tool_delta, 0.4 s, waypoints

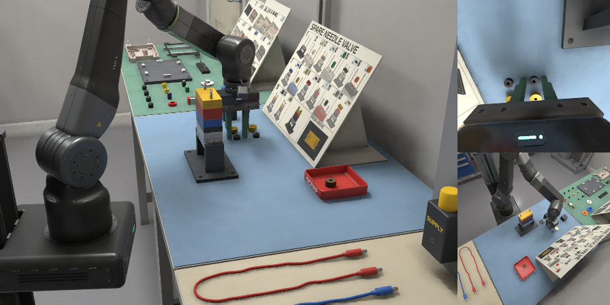R 15 582 1412, 0 100 0, -97 0 -24, 32. Base. Camera 598, -1 41 91, 100 1 0

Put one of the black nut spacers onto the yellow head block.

R499500499500501500497 B500499500
